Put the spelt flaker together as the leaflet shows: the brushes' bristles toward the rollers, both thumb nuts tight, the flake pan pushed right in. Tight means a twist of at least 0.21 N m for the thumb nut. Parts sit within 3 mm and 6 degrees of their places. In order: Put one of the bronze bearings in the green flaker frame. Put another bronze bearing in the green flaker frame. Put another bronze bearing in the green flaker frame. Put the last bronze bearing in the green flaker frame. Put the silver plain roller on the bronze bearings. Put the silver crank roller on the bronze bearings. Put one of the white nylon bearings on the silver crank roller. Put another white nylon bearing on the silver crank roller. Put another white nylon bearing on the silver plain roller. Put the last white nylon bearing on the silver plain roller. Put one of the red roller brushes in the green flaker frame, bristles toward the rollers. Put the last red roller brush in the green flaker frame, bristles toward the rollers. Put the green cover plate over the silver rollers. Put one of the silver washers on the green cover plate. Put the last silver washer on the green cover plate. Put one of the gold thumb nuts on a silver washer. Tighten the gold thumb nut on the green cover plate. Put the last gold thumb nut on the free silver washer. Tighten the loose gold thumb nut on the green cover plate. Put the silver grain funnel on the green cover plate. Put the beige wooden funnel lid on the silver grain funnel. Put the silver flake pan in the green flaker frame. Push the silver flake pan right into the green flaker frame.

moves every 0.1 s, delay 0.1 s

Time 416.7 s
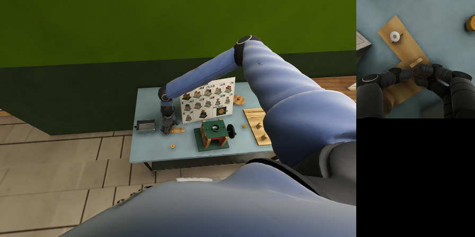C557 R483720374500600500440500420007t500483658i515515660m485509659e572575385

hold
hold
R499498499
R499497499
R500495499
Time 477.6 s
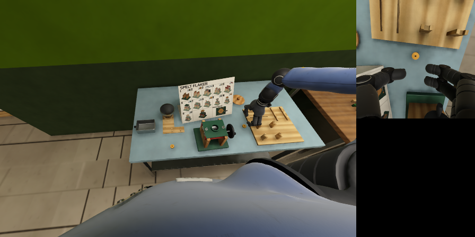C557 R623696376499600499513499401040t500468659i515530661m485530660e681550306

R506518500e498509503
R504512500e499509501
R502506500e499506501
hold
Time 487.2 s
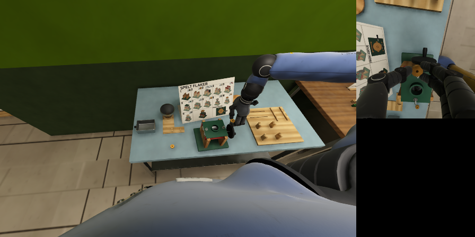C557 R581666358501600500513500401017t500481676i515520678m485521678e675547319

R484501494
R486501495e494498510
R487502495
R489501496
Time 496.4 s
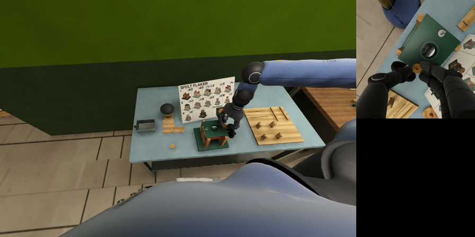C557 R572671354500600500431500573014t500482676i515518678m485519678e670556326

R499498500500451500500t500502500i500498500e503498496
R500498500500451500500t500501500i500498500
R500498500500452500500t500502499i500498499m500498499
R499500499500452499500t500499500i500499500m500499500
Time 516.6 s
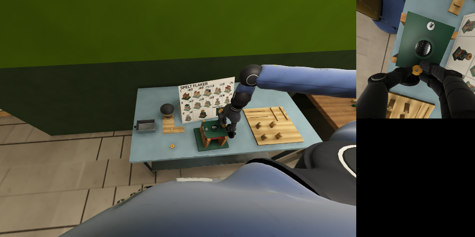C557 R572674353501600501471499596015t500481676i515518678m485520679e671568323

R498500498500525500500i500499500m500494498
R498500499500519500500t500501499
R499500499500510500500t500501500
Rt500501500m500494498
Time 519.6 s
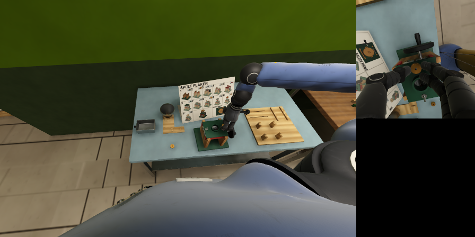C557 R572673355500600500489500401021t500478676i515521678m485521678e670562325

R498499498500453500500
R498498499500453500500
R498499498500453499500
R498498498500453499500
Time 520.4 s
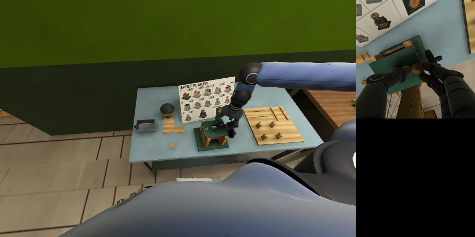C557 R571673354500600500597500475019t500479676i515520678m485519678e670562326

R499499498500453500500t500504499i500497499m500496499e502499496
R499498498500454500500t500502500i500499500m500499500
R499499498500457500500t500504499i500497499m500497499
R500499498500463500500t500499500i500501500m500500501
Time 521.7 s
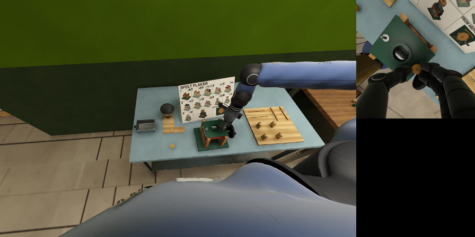C557 R571673354500600500568500573015t500481677i515518678m485518678e670558326

R498500500500510500500
R498499499500518500500
R499499499500526500500
R499500499500531500500
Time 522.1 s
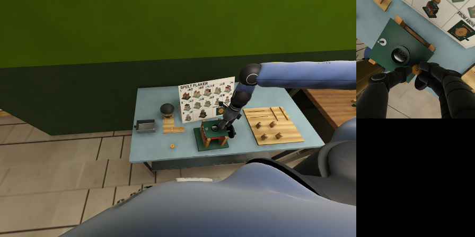C557 R571674354500600500578500563015t500481677i515517678m485519678e669559326

R499500499500533500500m500499500
R499500499500533500500i500501500
R499499499500533500500
R499499499500533500500t500500499m500498499
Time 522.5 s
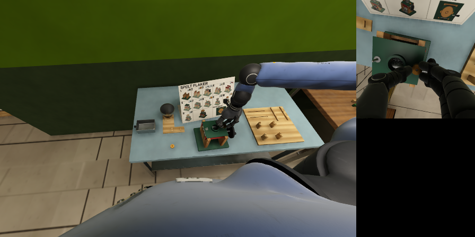C557 R571674354500600500598500520015t500481677i515516678m485519678e669560326

R499500499500532500500
R499500498500532500500
R499500498501532500500i500502501m500498500
R499500499501533500500m500499500
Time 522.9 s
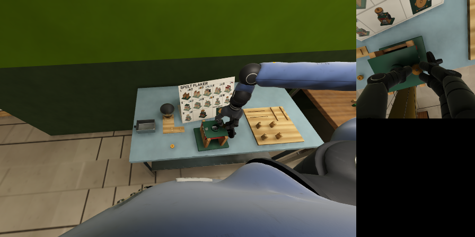C557 R571674355500600500596500471015t500480676i515517678m485519678e670561326

R499499499500533500500t500502499i500499499m500498499
R499499499500533500500t500504499i500497499m500497499
R499500499500532500500
R499500499500532500500
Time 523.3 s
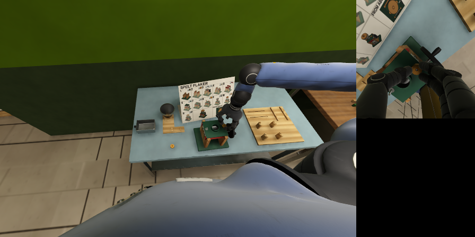C557 R571674355500600501570500429014t500481676i515516677m485518678e670562326

R499500499500532500500m500497499
R499500498500533500500
R499499498500532500500
R499499499500532501500
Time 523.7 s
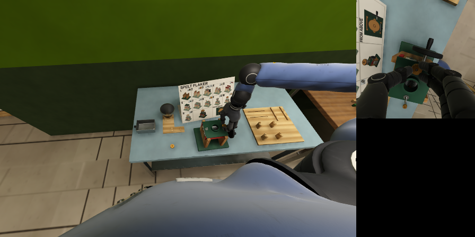C557 R572674355501600500529500404013t500482676i515516677m485518678e670562325

R499500499500533501500
R499500498501533500500
R499500498501532500500t500503499
R499500499500533500500
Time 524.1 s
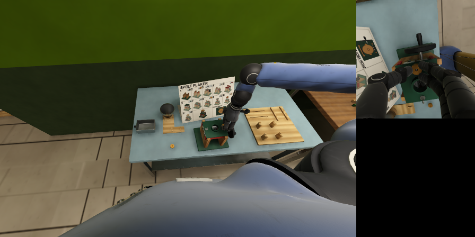C557 R572674355500600501481501402012t500482676i515516677m485517677e670563325

R499500499500533500500
R499499499500533500500
R499499498500532500500
R499500498500532500500
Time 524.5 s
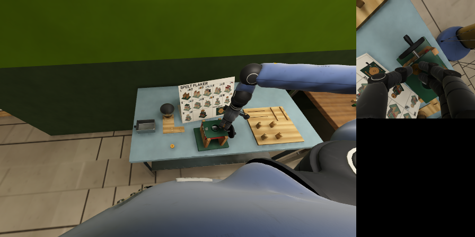C557 R572674355500600500436501423012t500482676i515516677m485517677e670564324

R499500498500532500500
R499500498500533500500
R499500498501533500500
R499499498501533500500
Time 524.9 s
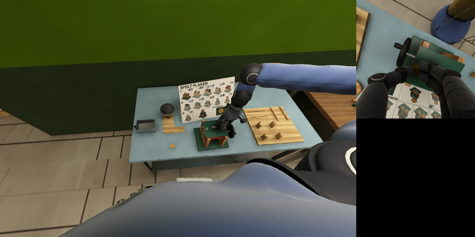C557 R572674355501600500408501462012t500482676i515515677m485517677e670565324

R499500498500533500500
R499500498500533501500
R498500498500532501500
R498500498500532500500
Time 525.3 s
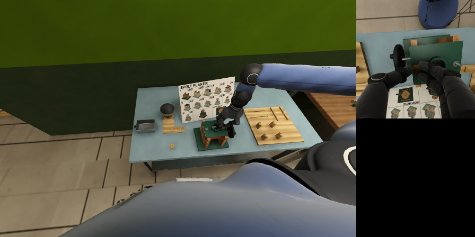C557 R572674354500600500401500510012t500482676i515515677m485517677e671565323

R498499498500532500500
R498500498500533500500
R498500498500533500500
R498499498500532500500
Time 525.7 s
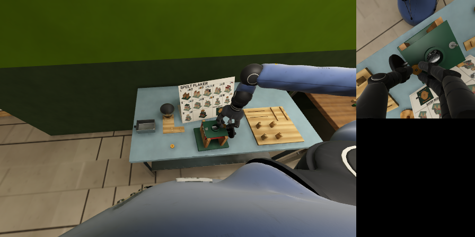C557 R572674354500600500417500556011t500482676i515515677m485517677e671566323

R499500498501532500500
R499500498501533500500
R498500498500533500500t500503499
R498500499500530500500i500498500
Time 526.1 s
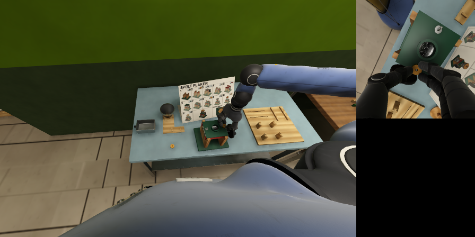C557 R572674354500600501454499589011t500482676i515515677m485517677e671567323

R499499499500525500500
R499500498500518500500
R499500498
R499500498500502500500
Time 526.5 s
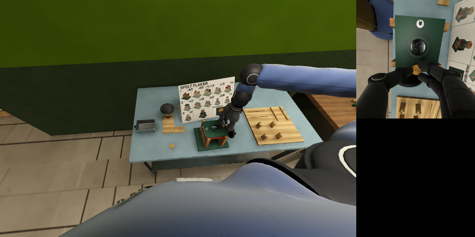C557 R572674354500600500489500599011t500483675i515515677m485517677e671568323

hold
Rt500501500
R499499498i500499500m500498500
R499498499t500499500i500501500m500500501e502494499
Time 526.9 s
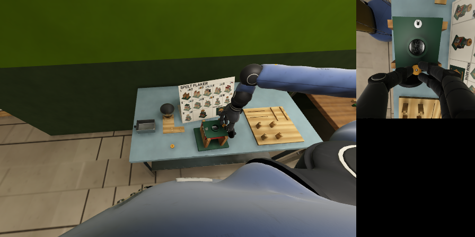C557 R572674354500600501492499600011t500483675i515515677m485517677e671568323

R499497499500496500500t500496501i500505501m500502501e502491499
R499496499500489500500t500495501i500506500m500504500e502489499
R499496499500482500500t500495501m500504500e502486500
R500498499500475500500i500503500e502488499
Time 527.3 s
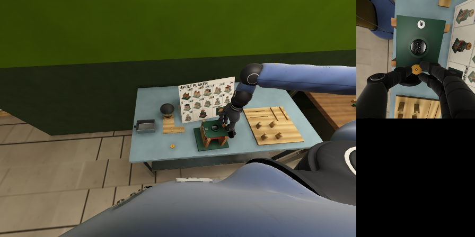C557 R572673354500600500481500598018t500479676i515519678m485519678e671565323

R500498499500470499500t500499500m500501500e502494499
R500498499500463499500e503498497
R500499499500456500500e503499495
R500499499500453500500e503499495
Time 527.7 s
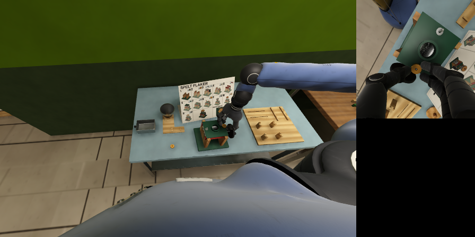C557 R572673354500600501436500577021t500478676i515521678m485521678e670562324

R499499499500452500500e501499497
R499498500500452500500
R499498500500453499500
R499498500500453499500
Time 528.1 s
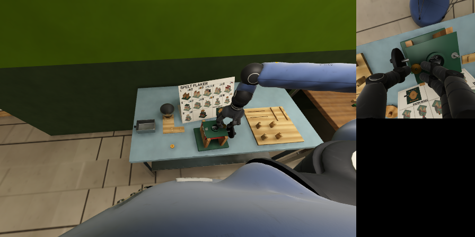C557 R572673354500600500401500515021t500478676i515521678m485521678e671562324

R499499500500453500500
R499499500500452500500e502497497
R499498499500452500500e501496498
R498498499500452500500e501498498
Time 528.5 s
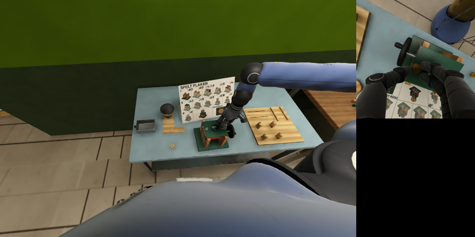C557 R572673355500600500415500447021t500478676i515521678m485521678e670562324

R498499499500452500500e501499498
R498499500500452499500
R498498499500452499500
R498499498500452500500
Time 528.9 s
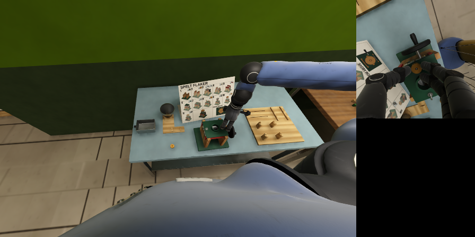C557 R572672355501600500471500404021t500478676i515521678m485521678e670561325

R498499499500452500500
R498498499500452500500e503497497
R498498498500452500500e501496498
R498498498500453500500e502498497
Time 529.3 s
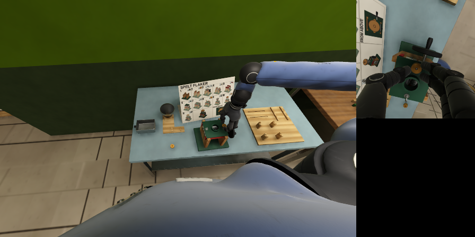C557 R571673355500600500542500409021t500478676i515521678m485521678e670561326

R498499498500453500500e502499497
R498499498500452500500t500502500i500498500m500498500e503499496
R499499498500452500500i500499500m500499500e503499496
R499499497500452500500t500501500m500499500e503499496
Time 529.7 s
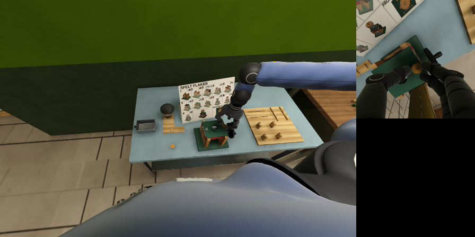C557 R571673355500600500591500460020t500478676i515520678m485520678e669561326

R499499497500453500500t500501500i500499500m500499500e502500496
R499498498500452500500i500500501e502499496
R499499498500454500500t500501500i500499500e503499496
R499499498500457500500t500505499i500496499m500497499e504499495
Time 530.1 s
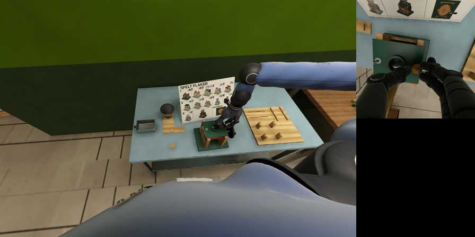C557 R571673354500600500596500529018t500480676i515520678m485519678e669561326

R500499498500465500500t500499500i500499500m500501500
R500500498500475500500t500502499i500497499m500498499
R499501498500485500500t500499501i500500501m500500501
hold
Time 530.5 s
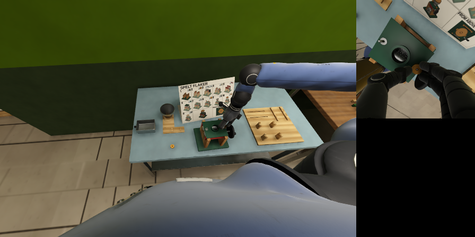C557 R571674354500600500572500569014t500481676i515518678m485518677e670561326

hold
hold
Rm500499500
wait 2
R499500499500505500500
R499500499501512500500
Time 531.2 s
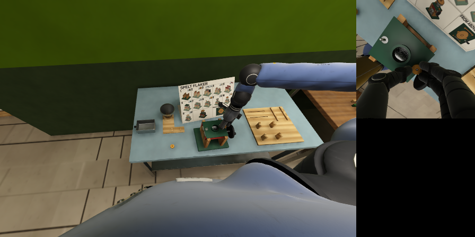C557 R571674354500600500571500571014t500481677i515518678m485518678e670561326

R499500499501521500500
R499500499500528500500
R499500499500532500500
R499500499500532500500i500500499
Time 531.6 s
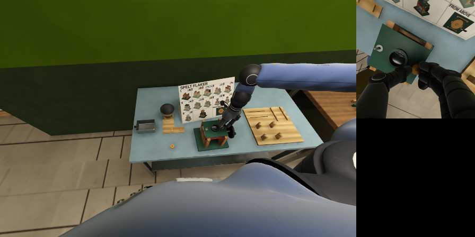C557 R571674354500600501588500548015t500481677i515518678m485518678e670562325

R499499499500532500500m500499499
R499499499500533500500t500500499i500501499
R498500499500533500500
R498500500500532500500i500501500
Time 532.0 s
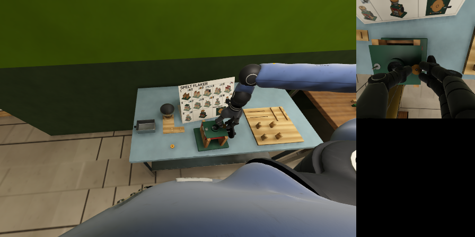C557 R571674354500600500600500500015t500480677i515517677m485518678e670563325

R499499500500532500500m500499500
R499499499500532500500t500502499
R499500499501533500500t500504499i500498500m500496499
R499500499501533500500
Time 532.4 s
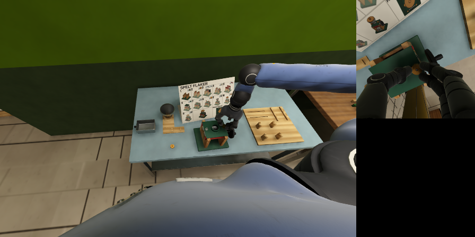C557 R571675355500600500589500454015t500480676i515518677m485519678e670564325

R500499499500532500500
R500500499500532500500
R500500499500533500500
R500500499500533500500
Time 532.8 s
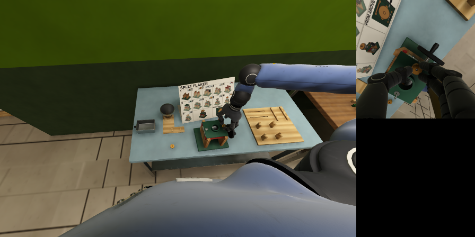C557 R571675355500600500556500417013t500481676i515518677m485517678e670564325

R500500499500532500500
R500499499500532500500
R500500499500533500500
R500500498500533500500
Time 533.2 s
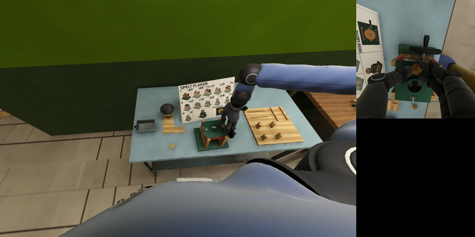C557 R572675355500600500510500401013t500481676i515517677m485517678e670565324

R500500498501532500500
R500500498501532500500
R500500498500532500500i500498499
R500500498500533500500
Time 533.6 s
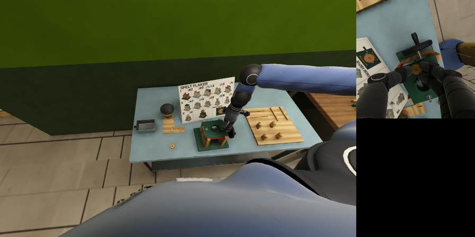C557 R572675355500600501462501407013t500481676i515517677m485517677e671566323

R499500498500533500500
R499500498500532500500i500499500
R500499498500532500500
R500500498500532500500m500499500
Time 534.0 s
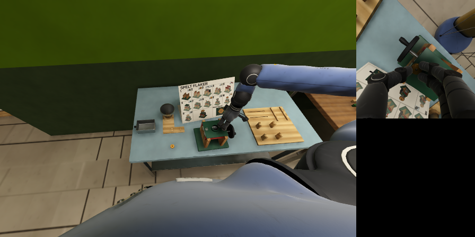C557 R572675355500600501423501437013t500481676i515517677m485516677e671566323

R499500498500533500500t500504499i500498500m500498500
R499500498500533500500
R499500498500532500500
R499500498500532500500i500498499
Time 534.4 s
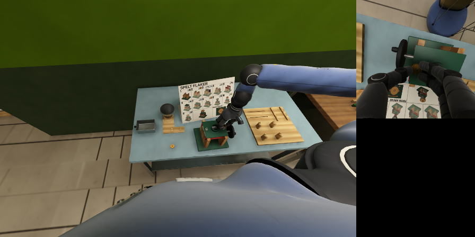C557 R572675355500600500402500481012t500482676i515517677m485516678e671567323

R499500497500533500500m500498499
R499500497500533500500t500502499i500499499m500499499
R498500498500532500500t500502500
R498499498500532500500i500499500m500499500
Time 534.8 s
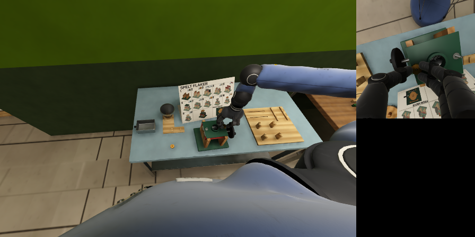C557 R572675354500600500404500529012t500482676i515517677m485516677e671568322

R498500497501533500500t500504499i500498500m500498500
R498500498501533500500
R498500498500532500500
R498500498500532501500t500503499
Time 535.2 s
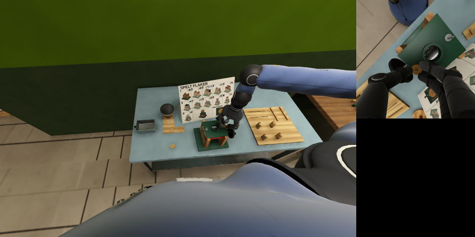C557 R572675354501600501430500571012t500482676i515517677m485516678e671569322

R498499498500533501500t500502500i500499500m500499500
R498500498500532500500t500501500i500501500
R497500498500529500500m500500499
R498500499501523500500t500500499
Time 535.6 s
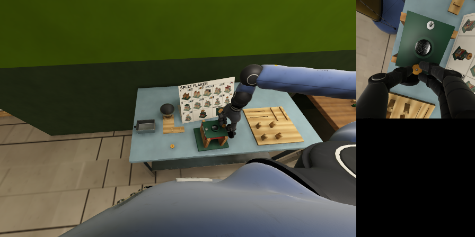C557 R572675354500600500471500596013t500482676i515517677m485517678e671570322

R498500499501514500500
R498499499500506500500m500499500
Rt500503500i500498500m500497500
Rt500504499
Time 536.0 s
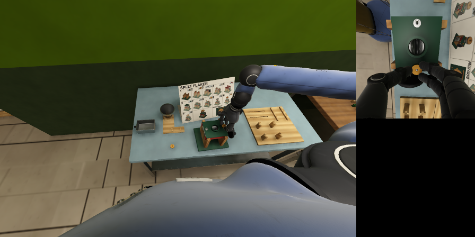C557 R572675354500600500495500600014t500481676i515517677m485518677e670570322

hold
Rt500501500i500499500m500499500
R499498499t500499500i500501500m500501500e504494497
R499497499500495500500t500498500i500502500m500502500e503490499
R499496499500487500500t500498500e503487500
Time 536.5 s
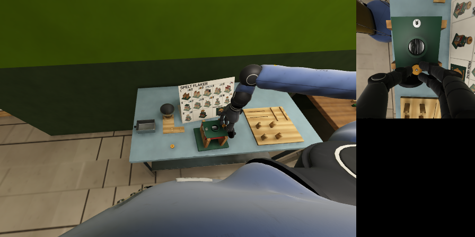C557 R572674354500600500495500600013t500481676i515517678m485517678e670569322

R499496499500479500500e503486500
R500497498500473500500t500499500i500502500m500502500e502490498
R500498498500469500500t500498500e503495496
R500499499500462500500i500502500m500502500e502498496
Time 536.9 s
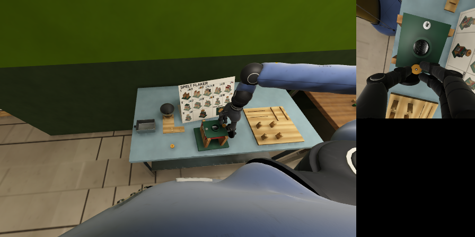C557 R572673354500600501466500594017t500480676i515519678m485519678e671564323

R500499500500455500500e502499496
R500498500500452499500e502498497
R500499499500452499500
R499499500500453500500
